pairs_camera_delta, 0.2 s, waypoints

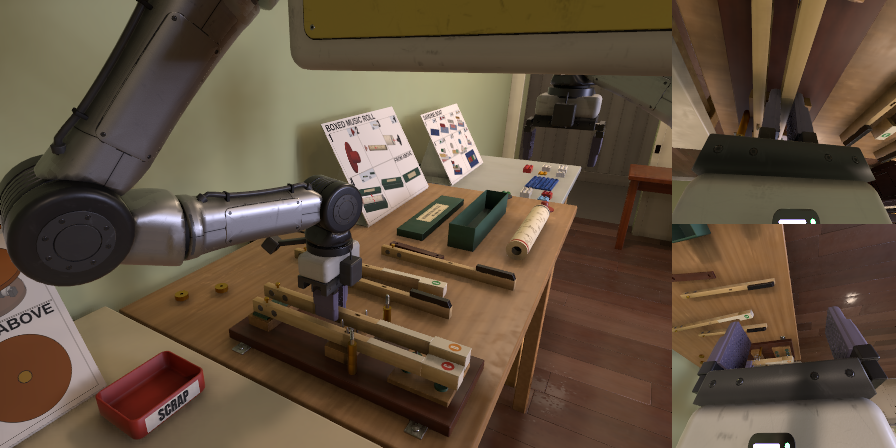R 400 -124 788, 1 93 37, 84 19 -51, 94. L -8 131 696, 1 93 37, 55 -31 78, 12. Camera 455, -1 -93 -37

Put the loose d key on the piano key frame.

R: position x=+0 y=+0 z=+0 | L: position x=+0 y=+5 z=+2 grip=-4
